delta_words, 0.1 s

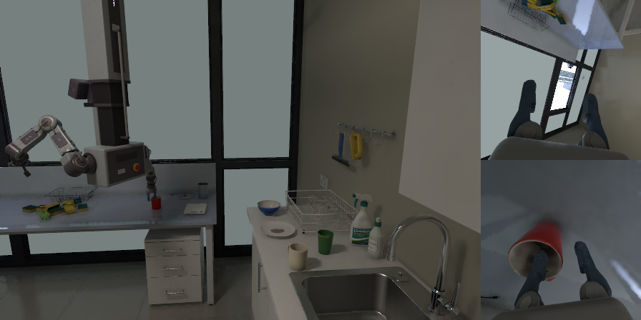R -724 782 2241, 1 100 -1, -66 0 -75, 42. L -1268 350 1615, -61 34 72, -76 0 -64, 72. Base. Camera 1628, 0 20 98, 100 0 0

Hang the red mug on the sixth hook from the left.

R down 15 tipaway 0 L tipaway 0 B500500500
